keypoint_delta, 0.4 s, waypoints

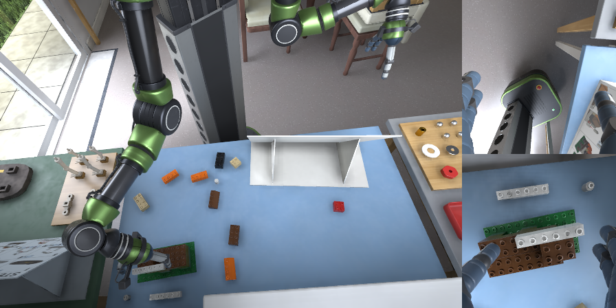R -313 748 85, -2 99 -16, -100 -3 -5, 111, tips 0 -55 145, 12 76 146, -12 71 147. L 463 646 738, 0 100 0, 4 0 -100, 126, tips 0 75 145, 12 -74 147, -12 -74 147. Base. Camera 863, -9 86 51, 99 10 0

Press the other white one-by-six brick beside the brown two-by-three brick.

R504473526491507499496475433t500500500i500500500m500500500 L500500500500500500500500500 B500500500
